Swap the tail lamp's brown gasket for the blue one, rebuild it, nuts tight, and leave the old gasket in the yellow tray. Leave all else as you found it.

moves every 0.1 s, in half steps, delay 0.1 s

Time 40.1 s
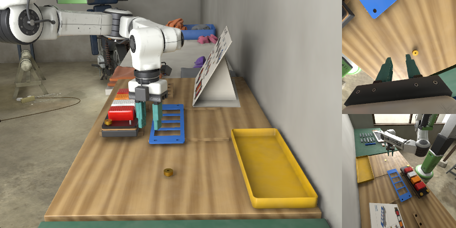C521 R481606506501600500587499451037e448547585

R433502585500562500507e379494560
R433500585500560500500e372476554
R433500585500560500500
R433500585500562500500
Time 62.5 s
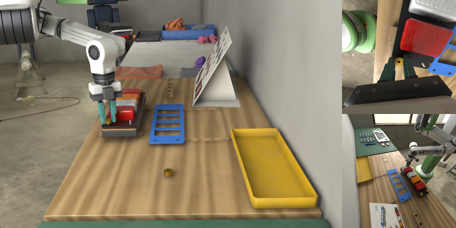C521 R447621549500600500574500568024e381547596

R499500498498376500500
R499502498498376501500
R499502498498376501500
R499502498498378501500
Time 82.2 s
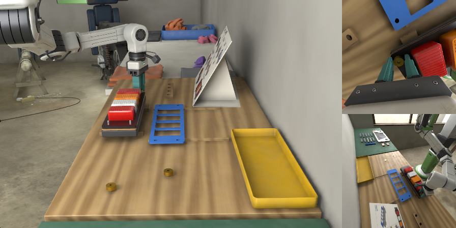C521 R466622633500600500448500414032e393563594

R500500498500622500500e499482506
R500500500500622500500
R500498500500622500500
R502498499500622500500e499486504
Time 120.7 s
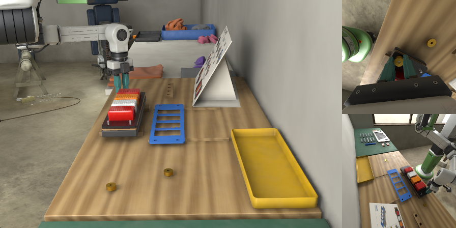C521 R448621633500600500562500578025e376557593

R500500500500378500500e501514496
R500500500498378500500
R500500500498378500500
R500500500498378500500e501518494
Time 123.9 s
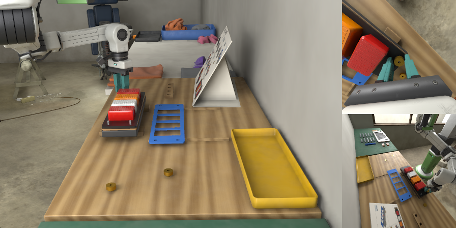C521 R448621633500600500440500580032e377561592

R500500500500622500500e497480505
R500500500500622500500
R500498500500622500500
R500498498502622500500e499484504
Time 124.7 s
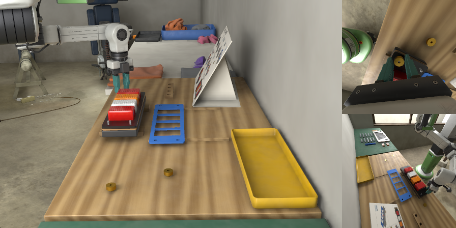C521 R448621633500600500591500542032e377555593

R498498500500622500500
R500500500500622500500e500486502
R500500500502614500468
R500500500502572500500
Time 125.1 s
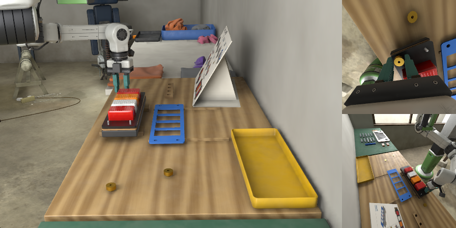C521 R448621633500600500590500457032e376552594

R500500498500528500500
hold
hold
R500498500
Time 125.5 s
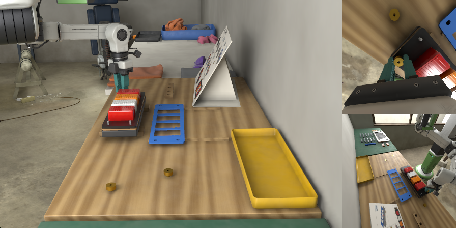C521 R448621633500600500578500438024e376552594

R500498500500492500500
R500498500500450500500
R500498500498406500500e497504497
R500498500498384500500
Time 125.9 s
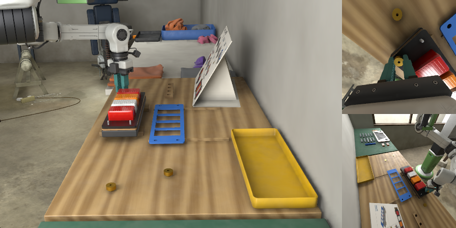C521 R448621633500600500591500459024e376553594

R500498500500378500500
R500498500500378500500e499510498
R500498500500378500500
R500498500500378500500
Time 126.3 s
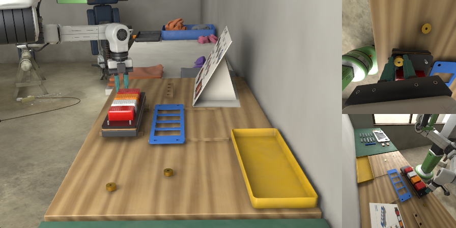C521 R448621633500600500584500554024e376555593

R500498500500378500500e499512496
R500498500500378500500
R500500500498378500500e499512496
R500500500499378498500
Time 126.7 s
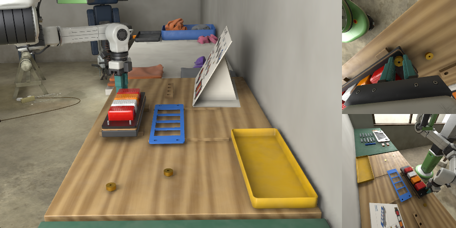C521 R448621633500600500522500597024e377558592

R500500500500378500500
R500500500498378500500e499518494
R500500500498378500500
R500500500498378500500
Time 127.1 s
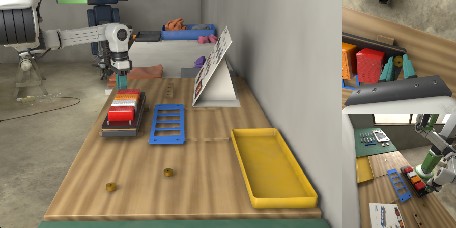C521 R448621633500600500438500579024e377562591

R500500500500378500500e501518494
R500500500500378500500
R500500500499378498500
R500500500499378498500e504520493
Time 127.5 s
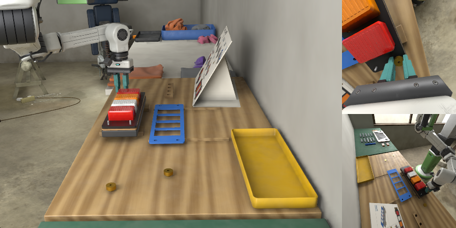C521 R448621633500600500400500501024e378567590

R500500500498378500500
R500500500500378500500
R500500500500378500500e506524491
R500500500500378500500
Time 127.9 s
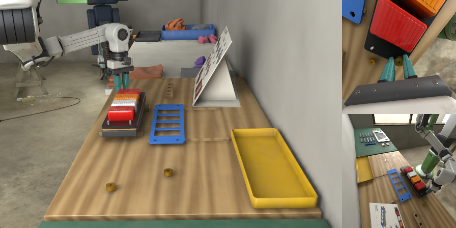C521 R448621633500600500436500423024e379571588

R500500500500386500514
R500500500500428498508
Re499502498
R500500500500496500500
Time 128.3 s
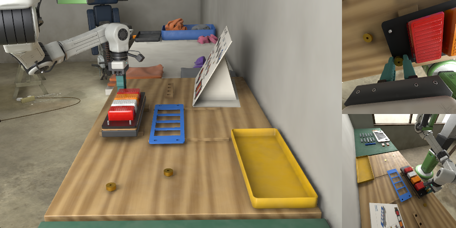C521 R448621634500600501496501400028e381575587

hold
hold
hold
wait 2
R500500500500550500500
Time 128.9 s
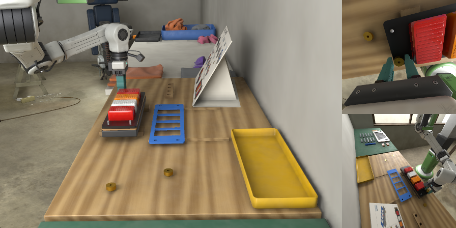C521 R448621633500600500496500400032e381574587

R500500500500598500500e490480508
R500498500500620500500
R498498500500622500500e489474510
R500498500500622500500
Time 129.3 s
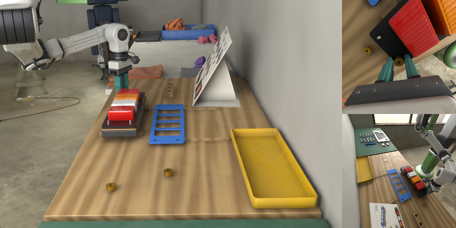C521 R448621633500600500434500425032e379570589

R500498500500622500500e494474509
R500498498500622500500
R498498500500620500500
R500500500500620500500e494478507
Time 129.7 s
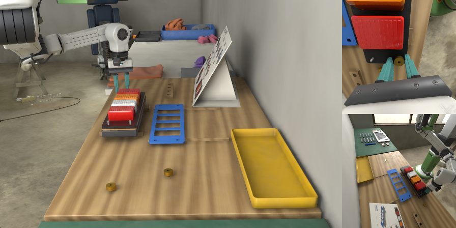C521 R448621633500600500400500504032e378565590

R500500500500622500500
R500498500500622500500
R500500500500622500500e497478505
R500500500502622499500
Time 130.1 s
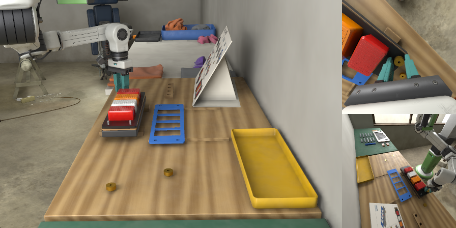C521 R448621633500600500440500580032e377561592

R498498500500622498500
R500498500500622500500e497484503
R500498500502622500500
R500500500502622500500e497484503
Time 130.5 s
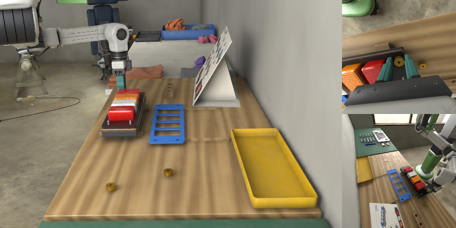C521 R448621633500600500525500597032e376557593

R500500500500620500500
R500500500500620500500e501484504
R500500498500622500500
R500498500502622500500
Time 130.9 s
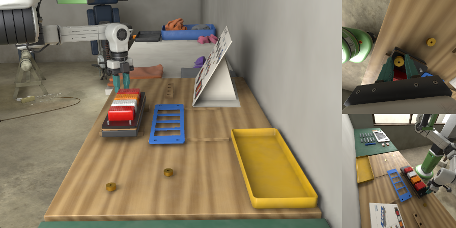C521 R448621633500600500591500542032e376554593

R500500500502622500500e501484504
R500500500500622500500
R500498500500614500468
R500498500500572498500
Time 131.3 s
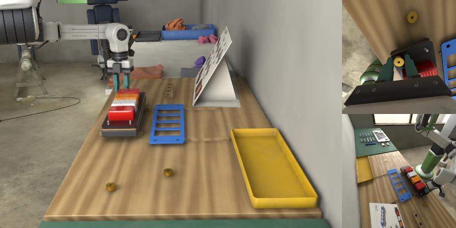C521 R448621633500600500590500457032e377552594

R498498500500528498500
hold
R500500500
hold
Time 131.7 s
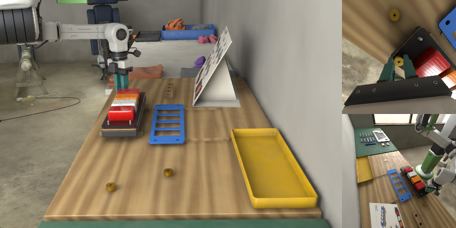C521 R448621633501600500578500438025e376552594

R500500500500490500500
R500500500500450500500e500500500
R500500500498406500500
R500500500498384500500e500510498
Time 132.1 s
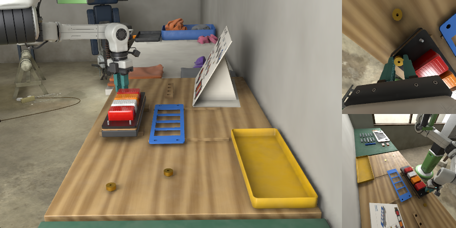C521 R448621633500600501591500459025e376553594

R500500500498378500500
R500500500498378500500e502510499
R500500500498378500500
R500500500500378500500
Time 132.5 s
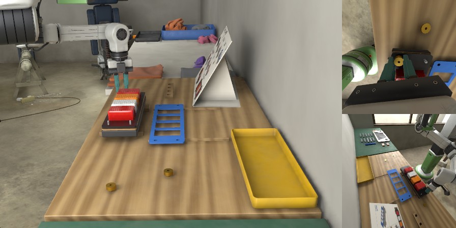C521 R448621633500600500590500544025e376555593

R500500500500378500500e500510498
R500500500498378500500
R500500500498378500500
R500500500498378500500e503514497
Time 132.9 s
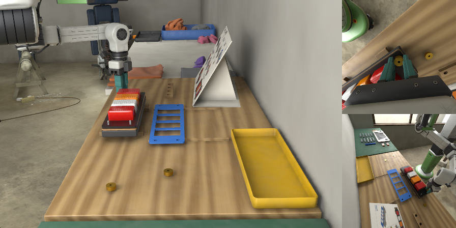C521 R448621633500600500522499597025e376558592

R500500500498378500500
R500500500498378500500
R500500500498378500500
R500502500498378500500e501518494
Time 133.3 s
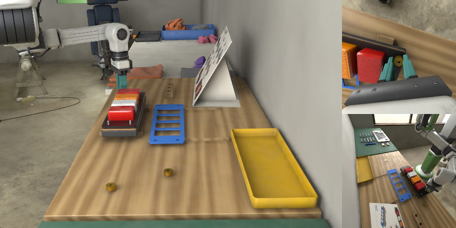C521 R448621633500600501438499579025e377562591

R500502500498378500500
R500502500499378498500
R500502498499378498500e502522492
R500502498499378498500
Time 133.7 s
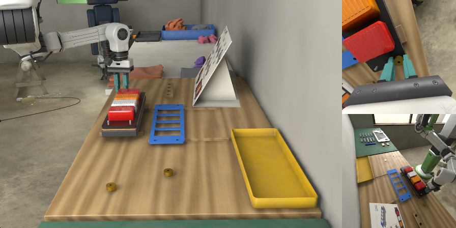C521 R448621634500600500400500501025e378566590

R500502498499378498500
R500502500499380498500e504524491
R500502500500380498500
R500502500500378500500e506524491
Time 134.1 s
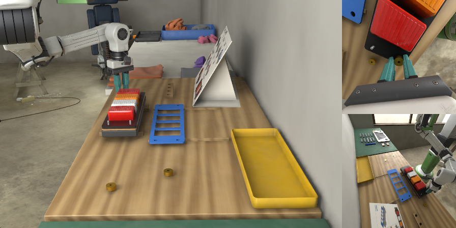C521 R448620633500600500436500424025e379571589

R500502498500386500514
R500502500500428500507
R500502500500472500500
hold
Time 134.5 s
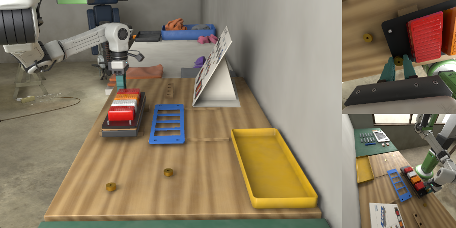C521 R448621633500600500496500400031e381574587

hold
hold
R500498498500508498500
R500498498500550498500e493486504
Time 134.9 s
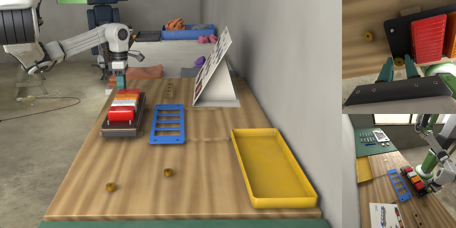C521 R448621633500600500494500400032e380574587

R500500500500594500500
R500500502500616500500e491472510
R500500500500622500500
R500498500502622500500
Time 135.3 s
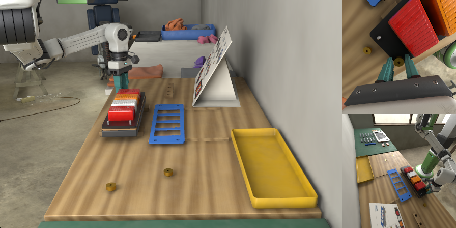C521 R448621633500600500426500432032e379569589

R500498500502622500500e492474508
R500498500500622500500
R498498500500622500500
R500500498500622500500e494478507
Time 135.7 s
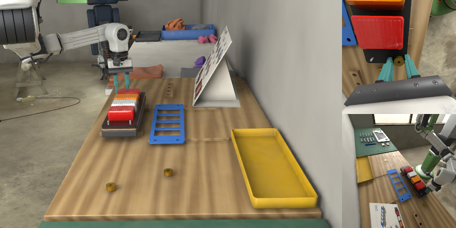C521 R448621634500600500400500504032e377565590

R500500500500622500500
R500498502500622500500
R500498500500622500500e497478505
R500500500502620500500
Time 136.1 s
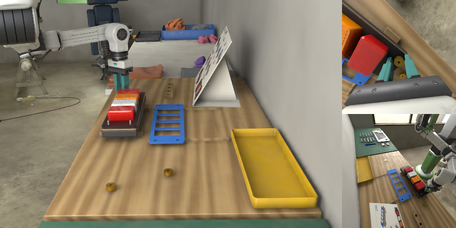C521 R448621634500600500440500580032e377560592

R500500500502620500500
R500500498500622500500e497484503
R500498500500622500500
R500498500500622500500
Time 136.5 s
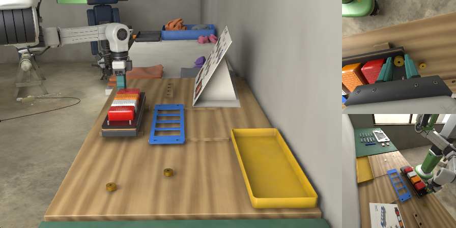C521 R448621633500600500535500594032e377557593

R500500500500622500500e497482503
R498500500500622500500
R500498500500622498500
R500500500500622498500e496488501
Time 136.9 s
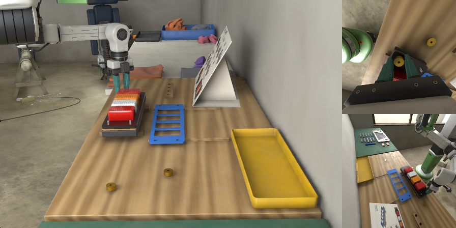C521 R448621633500600500591500542032e376554594

R500500500502622500500
R500498500502620500500
R500498498500612500468
R498500500500572500500e500492502
